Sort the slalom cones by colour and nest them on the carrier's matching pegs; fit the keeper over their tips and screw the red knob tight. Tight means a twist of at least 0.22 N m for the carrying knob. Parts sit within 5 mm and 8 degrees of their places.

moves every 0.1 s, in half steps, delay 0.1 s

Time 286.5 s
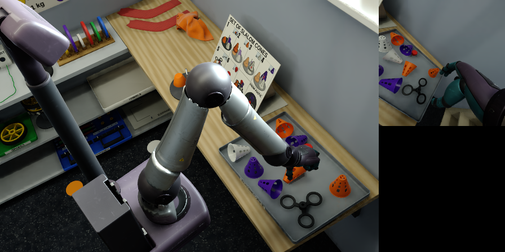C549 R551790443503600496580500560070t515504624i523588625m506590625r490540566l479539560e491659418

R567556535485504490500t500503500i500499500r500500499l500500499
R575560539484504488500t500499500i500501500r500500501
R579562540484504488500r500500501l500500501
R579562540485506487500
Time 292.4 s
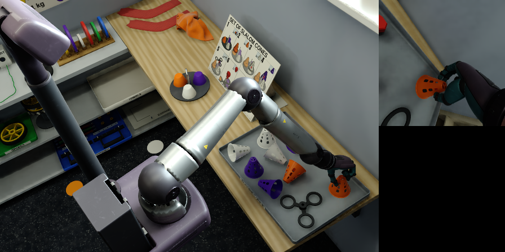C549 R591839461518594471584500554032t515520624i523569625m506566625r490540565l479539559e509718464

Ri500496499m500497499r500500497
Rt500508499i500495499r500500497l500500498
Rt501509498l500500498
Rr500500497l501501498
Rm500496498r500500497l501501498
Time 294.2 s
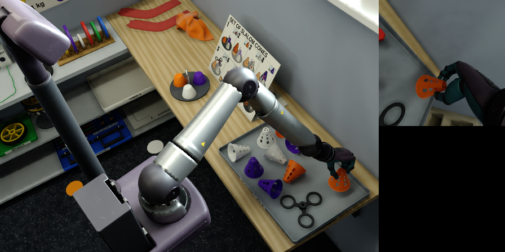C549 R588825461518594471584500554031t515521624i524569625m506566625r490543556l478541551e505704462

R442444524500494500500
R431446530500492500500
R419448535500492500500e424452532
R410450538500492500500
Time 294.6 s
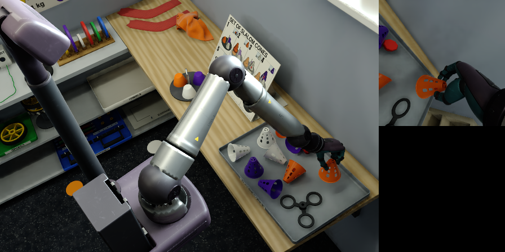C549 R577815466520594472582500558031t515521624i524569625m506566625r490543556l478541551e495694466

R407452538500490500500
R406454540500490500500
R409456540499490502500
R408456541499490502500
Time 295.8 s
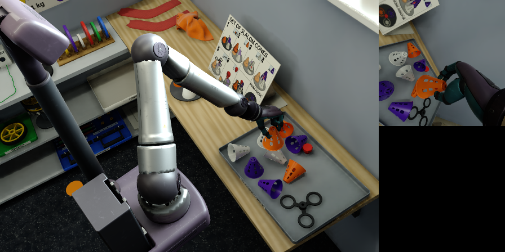C549 R529791490525594476570500571031t515521624i524569625m506566625r490543556l478541551e446673468

R412458537502492501500
R418460532499492502500
R431464527499494502500
R443470522500494500500
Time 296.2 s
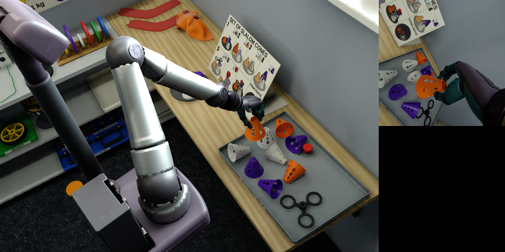C549 R514785497526594477567500574031t515521624i524569625m506566625r490543556l478541551e432669462

R460478515
R474484509500496500500
hold
hold
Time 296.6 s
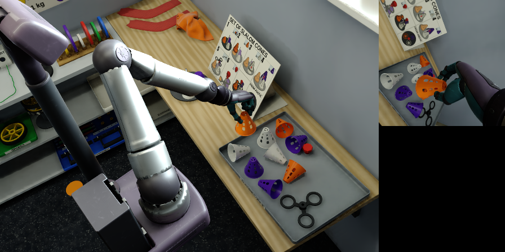C549 R509781499526594478565500576031t515521624i524569625m506566625r490543556l478541551e427667459

hold
hold
B501505500
B502512500
B504522500
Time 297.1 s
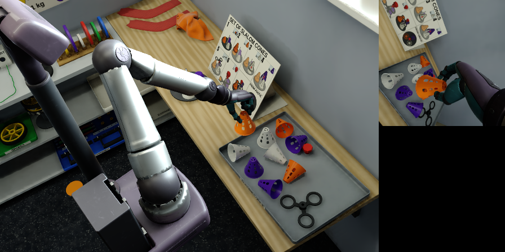C549 R508781500526594478565500576031t515521624i524569625m506566625r490543556l478541551e426667461

B506531500
B508540500
B509547500
B510553500
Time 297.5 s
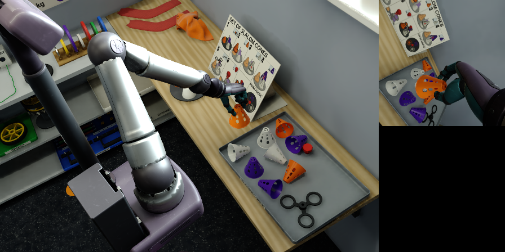C549 R502781513526594478565500576031t515521624i524569625m506566625r490543556l478541551e419667475

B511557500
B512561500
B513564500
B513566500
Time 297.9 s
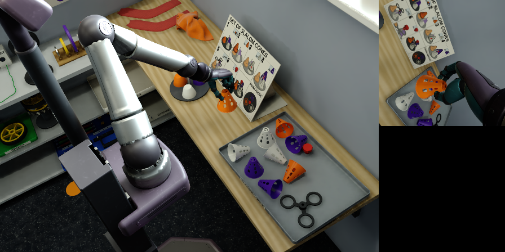C549 R491781535526594478565500576031t515521624i524569625m506566625r490543556l478541551e408667498

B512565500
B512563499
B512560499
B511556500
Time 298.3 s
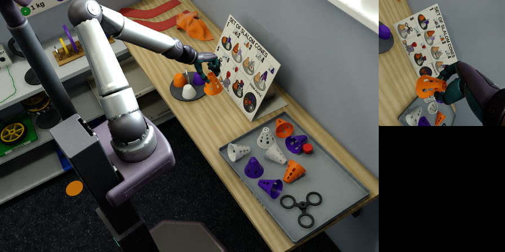C549 R479781560526594477565500576026t515525624i524566625m506565625r490543556l478541551e396667522

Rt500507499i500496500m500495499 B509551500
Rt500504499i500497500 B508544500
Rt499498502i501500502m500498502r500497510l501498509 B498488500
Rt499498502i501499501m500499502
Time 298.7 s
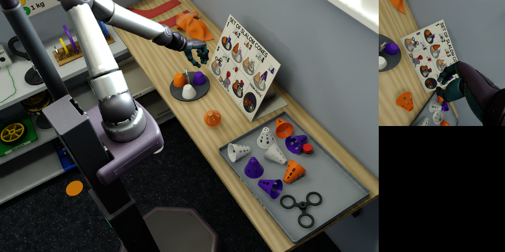C549 R469781578526594477565500576009t516535622i523560624m506559623r490543556l478541551e389667535

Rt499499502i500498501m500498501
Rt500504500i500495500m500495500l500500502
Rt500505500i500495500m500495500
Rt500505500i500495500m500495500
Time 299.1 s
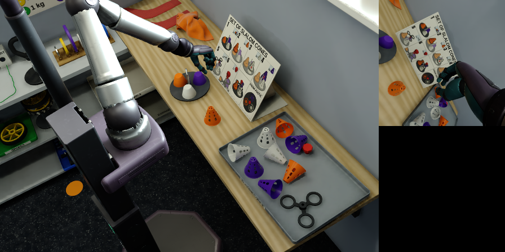C549 R477781564525594479565500576007t515535624i524558626m506556625r490540566l479539560e393667527

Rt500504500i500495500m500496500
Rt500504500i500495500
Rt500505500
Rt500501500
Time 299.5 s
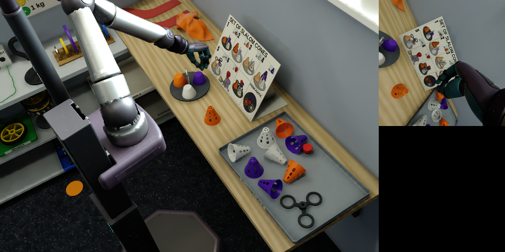C549 R474781569526594477565500576000t515540624i524552626m506551625r490540566l479539560e392667529

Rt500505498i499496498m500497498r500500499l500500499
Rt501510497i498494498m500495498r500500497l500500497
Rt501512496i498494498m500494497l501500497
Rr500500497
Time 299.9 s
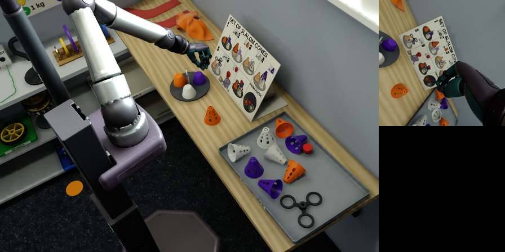C549 R474781570526594477565500576000t515542624i524550625m506550625r490540564l478539558e392667529

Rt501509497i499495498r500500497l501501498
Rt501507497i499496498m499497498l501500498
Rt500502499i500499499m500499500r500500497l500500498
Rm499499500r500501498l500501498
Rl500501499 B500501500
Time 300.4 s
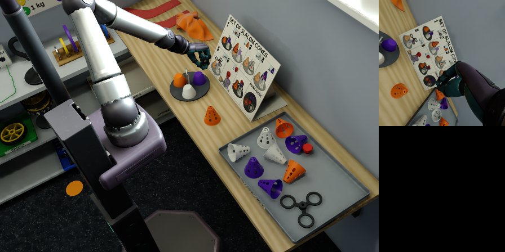C549 R474781570526594478565500576000t515542624i524550625m506550625r490540560l479540555e392667529

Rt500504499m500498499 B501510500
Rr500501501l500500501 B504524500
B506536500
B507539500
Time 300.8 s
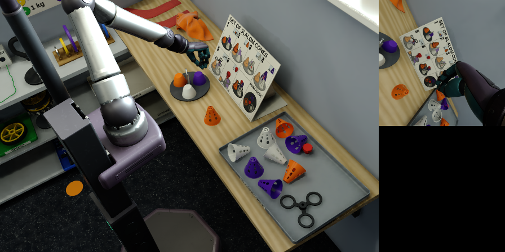C549 R471781574526594478565500576000t515542624i524551625m506550625r490541560l479541554e388667536

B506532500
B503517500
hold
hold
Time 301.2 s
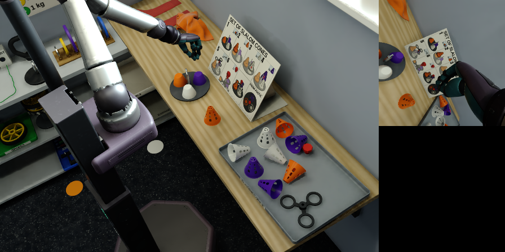C549 R465782586526594477565500576000t515542624i524551625m506550625r490541561l478541555e384667544

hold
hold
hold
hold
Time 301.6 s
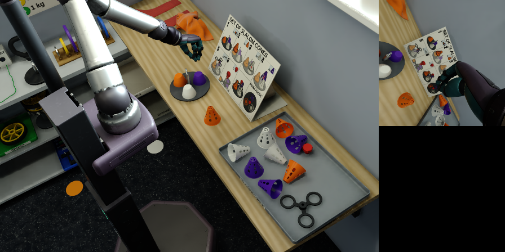C549 R466781584526594478565500576000t515542624i524551625m506550625r490541561l478541555e384667544

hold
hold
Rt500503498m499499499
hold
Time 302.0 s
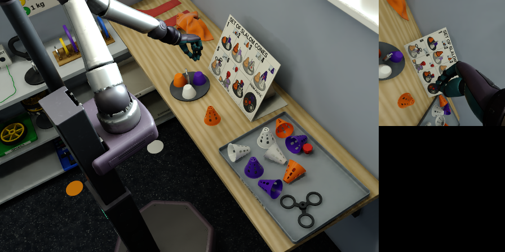C549 R466781585526594478565500576000t515542623i524550625m506550625r490541561l478541555e384667544

Rt500503499
Rm500498499
R500500497
R500510497e499512502
R500528497e499530502
R500546497e499546502
R500560497e499558507
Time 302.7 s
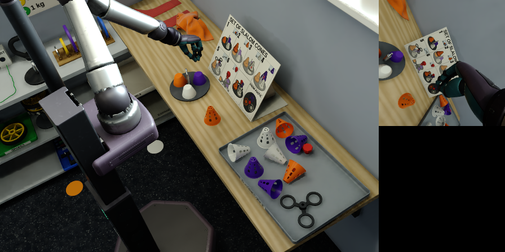C549 R466784585526594478565500576000t515542624i524550625m506550625r490541561l478541555e384671544

R500560497e499560507
R500558497e498558506
R500554497e499554502
R500550497e498552499
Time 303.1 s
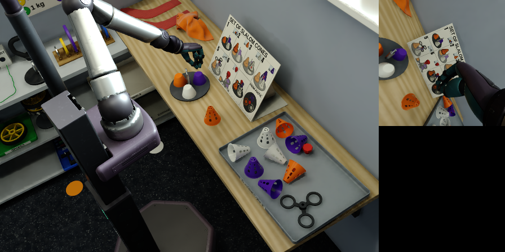C549 R466795585526594478565500576000t515542624i524550625m506550625r490541561l478541555e384681545

R500548497e498552499
R500546497e498550499
R500540497e498546493
R500528497e498534490
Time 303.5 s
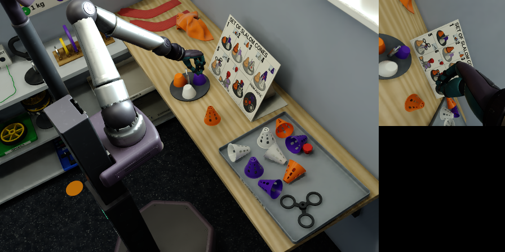C549 R466804585526594478565500576000t515542624i524550625m506550625r490541561l478541555e384690545

hold
hold
R500498497
hold
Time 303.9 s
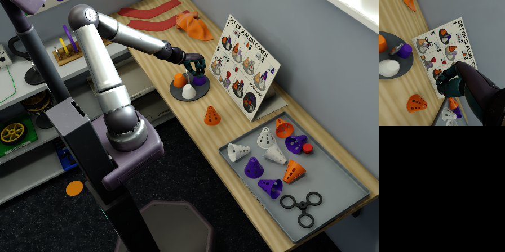C549 R466806585526594478565500576000t515542624i524550625m506550625r490541561l478541555e384692544

hold
R500500494m500499500
R501502493t500492501i502509502m501510502r500500501l500499501
R502506489502498501500t500474502i501526502m501523502r500499503l501498503
R503510487503498503500t500464501i502534501m500533501r500499505l500499504
R505514483505498504500t500471499i499527499m500525499
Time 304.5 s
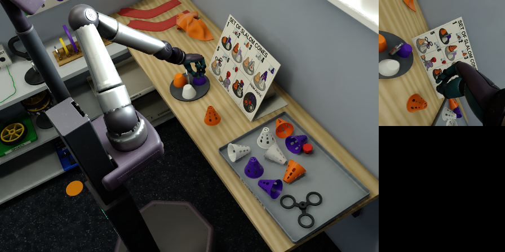C549 R466807584526594478565500576024t515527626i526567627m507565627r490541563l479539557e386692544

R507518480505498504500i498516498m500518498l500500502
R508520475503496505500m500509499r500500501
R510522474503496505500
R511522472505496507500
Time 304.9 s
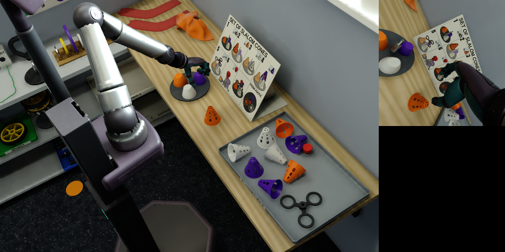C549 R467810581524595480563500577069t515505624i524589626m507589625r490540566l478539559e392691544

R511524470506496505500
R509526468506496505500
R508526470506494505500
R507526471505494507500
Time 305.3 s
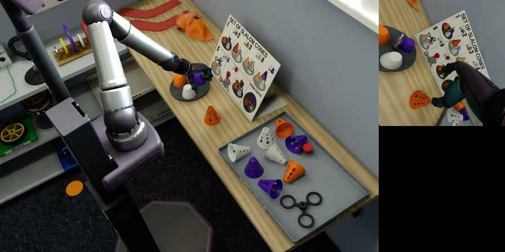C549 R469815576521596484561500579070t515505624i524589625m506589625r490540566l478539560e400690545

R509524471505496507500
R511524472505496507500
R512524471505496507500
R511526472505496507500e547512510
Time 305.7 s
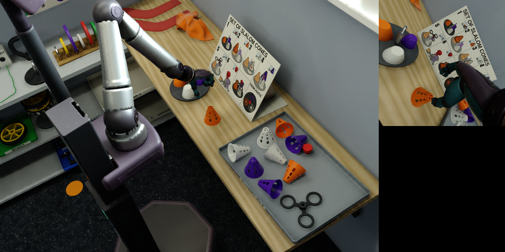C549 R470820572518598487559500581070t515505624i524589625m506589625r490540566l478539560e409691545

R511528472505496507500e545514513
R511528472503496505500e545516513
R511526472503496505500e549514508
R511526472505496504500e546516508
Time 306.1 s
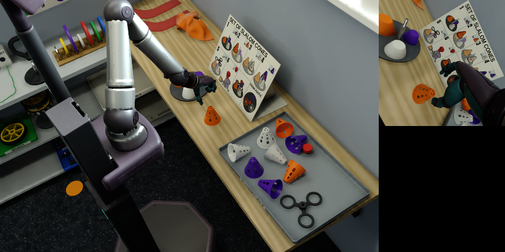C549 R472824568515598490557500582070t515505624i524589625m506589625r490540566l478539560e417693547

R510528477505496504500e540522512
R507530483
R505532488502498504500
R502534491
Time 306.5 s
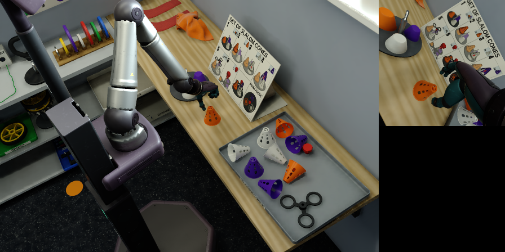C549 R474830564513599492555500583070t515505624i524589625m506589625r490540566l478539560e423697549

R501536493
R501538493
R500538494
R500536494
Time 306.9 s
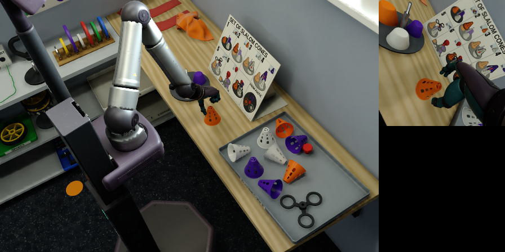C549 R474836563512599492555500584070t515505624i524589625m506589625r490540566l478539560e426703554

R500534497
R500528497
R500522497
R500516497
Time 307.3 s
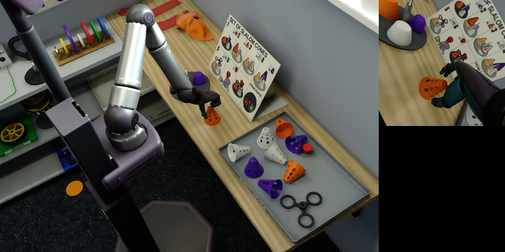C549 R474842563512599492555500584070t515505624i524589625m506589625r490540566l478539560e428709558

R500510497
hold
hold
hold
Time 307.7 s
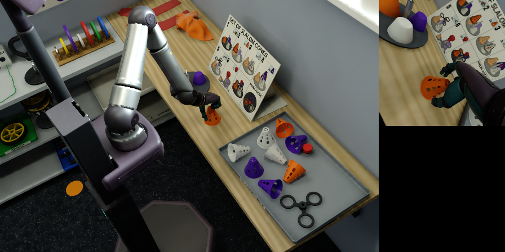C549 R474844563512599492555500584070t515505624i524589625m506589625r490540566l478539560e429711559

Rt500507500i500495500m500495500
hold
Rt500507500i500495500m500495500
Rt500505500i500495500m500495500
Rt500504500i500495500m500495500
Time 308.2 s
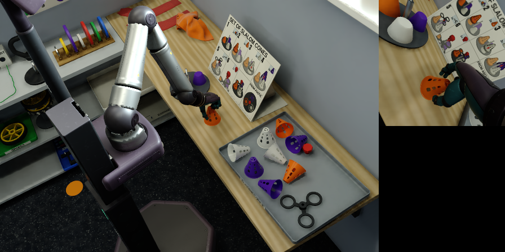C549 R474844563512599492555500584057t515512624i524584625m506584625r490540566l478539560e429710559

Rt500504500i500495500m500495500
Rt500504500i500495500m500495500
Rt500504500i500495500m500495500
Rt500504500i500495500m500495500
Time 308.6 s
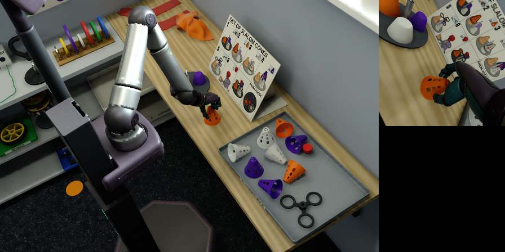C549 R474844563512599492555500584046t515516624i524577625m506578626r490540566l478539560e429710559

Ri500495500m500495500
Rt500499500i499500500m500495500
Rt500501500i500499500m500499500
Rt500505499i500497499m500499499r500500499l500500499
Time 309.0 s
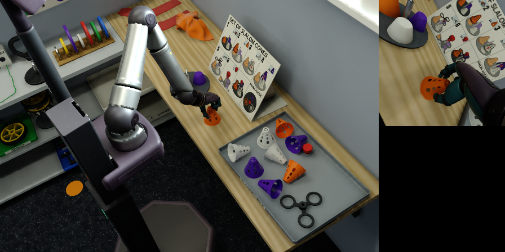C549 R474844563512599492555500584043t515516624i524575626m506573626r490540566l478539560e429710559

Rt500506499r500500497l501501498
Rm500498499l501500497
Rr500500497l501500497
Ri499497500r500501498l500500498
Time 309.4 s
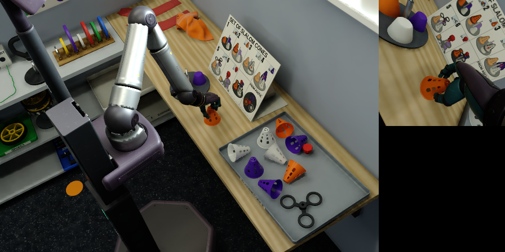C549 R474844563512599492555500584042t515517624i524575625m506573625r490540562l479539556e429710559

Rt501505500r500501498
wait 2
R498496499
R498492499
R497484500
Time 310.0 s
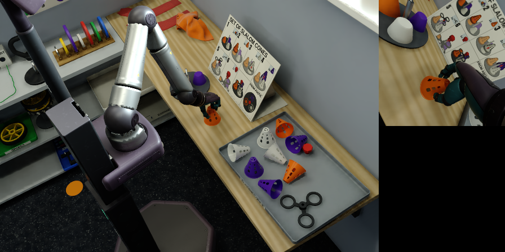C549 R474843563512599492555500584042t515517624i524575625m506573625r490541561l479539556e428710558

R497476500
R499466502
R497458503
R497452503
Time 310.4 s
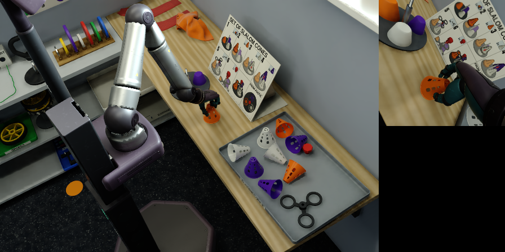C549 R474838564512599492555500584042t515517624i524575625m506573625r490541561l479539556e427705555

R496448505e478452465
R492448509
R485452514500498500500
R477460520500496500500
